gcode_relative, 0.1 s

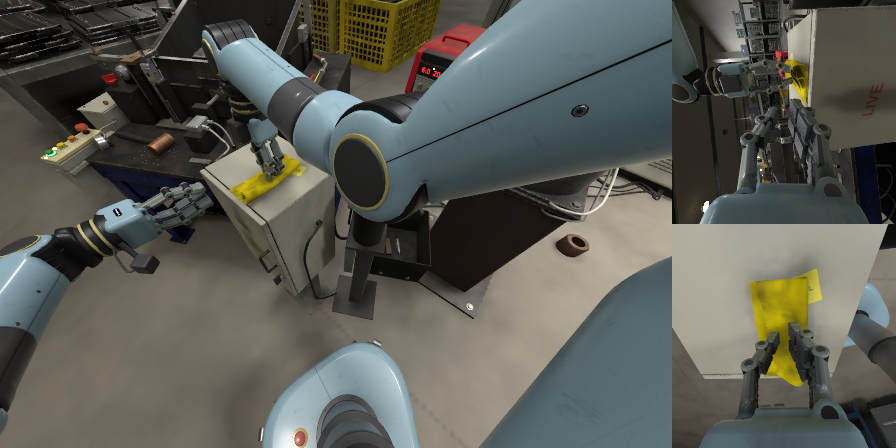R 549 -130 838, -2 1 -100, -95 -30 1, 13. L 531 16 868, 22 -97 -12, 6 14 -99, 15. Camera 132 -40 1194, 48 -32 -82, -55 -84 0

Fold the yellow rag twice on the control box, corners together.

T1 G91 G1 X-0.1 Y0.4 Z-2.5 A0.0 B0.0 C0.0 S13.0
